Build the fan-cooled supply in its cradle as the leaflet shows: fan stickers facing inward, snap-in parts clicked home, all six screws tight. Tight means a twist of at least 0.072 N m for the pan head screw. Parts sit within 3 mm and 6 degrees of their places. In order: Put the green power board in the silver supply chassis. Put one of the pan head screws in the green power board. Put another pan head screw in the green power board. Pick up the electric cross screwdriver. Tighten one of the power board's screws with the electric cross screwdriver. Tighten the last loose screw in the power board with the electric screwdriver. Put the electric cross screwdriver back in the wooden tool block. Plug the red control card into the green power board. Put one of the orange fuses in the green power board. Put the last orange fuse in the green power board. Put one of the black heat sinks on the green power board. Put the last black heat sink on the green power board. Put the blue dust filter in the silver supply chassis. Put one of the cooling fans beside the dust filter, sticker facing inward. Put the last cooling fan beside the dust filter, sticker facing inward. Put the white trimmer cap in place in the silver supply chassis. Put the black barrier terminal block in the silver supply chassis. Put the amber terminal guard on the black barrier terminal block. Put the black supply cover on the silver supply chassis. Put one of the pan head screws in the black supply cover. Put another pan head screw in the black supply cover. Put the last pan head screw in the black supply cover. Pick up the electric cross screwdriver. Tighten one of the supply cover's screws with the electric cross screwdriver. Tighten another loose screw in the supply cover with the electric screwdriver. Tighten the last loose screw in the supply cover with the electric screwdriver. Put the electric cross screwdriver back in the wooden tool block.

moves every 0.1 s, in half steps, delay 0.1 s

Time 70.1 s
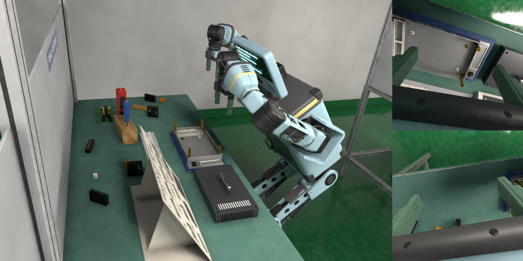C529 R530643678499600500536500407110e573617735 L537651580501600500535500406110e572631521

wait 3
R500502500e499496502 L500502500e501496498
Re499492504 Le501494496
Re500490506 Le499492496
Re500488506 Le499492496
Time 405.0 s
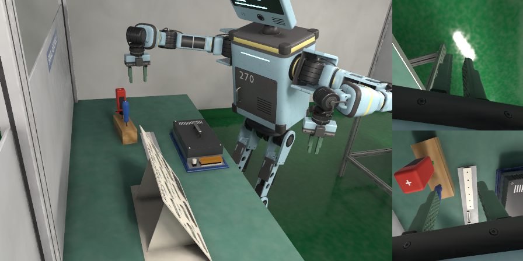C529 R438640624500600501593500538056e468604693 L619664517500600500597500477016e693612536

done
